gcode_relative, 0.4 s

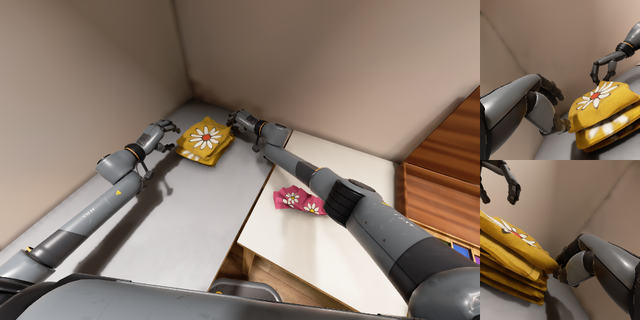R 730 109 850, 39 60 -70, 38 59 71, 1, tips 17 39 123, 24 56 125, 6 57 124, -13 51 121. L 585 308 895, 67 -25 -69, -65 24 -72, 41, tips 16 -18 123, 26 -76 125, 6 -76 125, -15 -76 121. Base. Camera 125 8 1372, 62 7 -78, 11 -99 0

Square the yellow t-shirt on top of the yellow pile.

T1 G91 G1 X0.0 Y0.0 Z0.0 A0.0 B0.0 C0.0 S0.0
T2 G91 G1 X-6.1 Y3.0 Z-19.9 A-0.8 B-2.1 C0.0 S41.4
